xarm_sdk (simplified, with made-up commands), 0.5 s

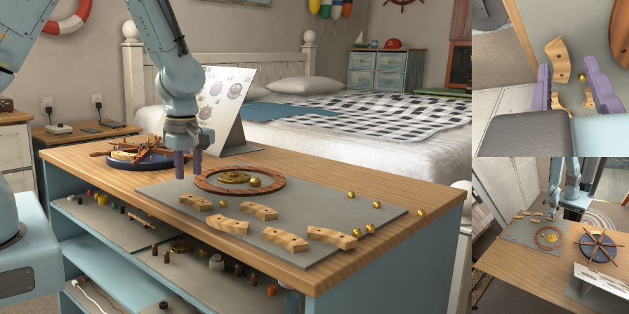R 447 16 74, -1 0 -100, 97 23 0, 36. Base. Camera 95 -767 332, 51 82 -25, 85 -53 1
arm.set_servo_cartesian([446.7, 15.9, 74.3, -179.7, -0.3, 103.3])
arm.set_gripper_position(426)
base.move(0.0, 0.0, 0.0)

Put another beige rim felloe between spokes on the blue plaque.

arm.set_servo_cartesian([449.6, -18.8, 52.6, -179.8, -0.2, 102.1])
base.move(0.1, 0.0, 0.0)
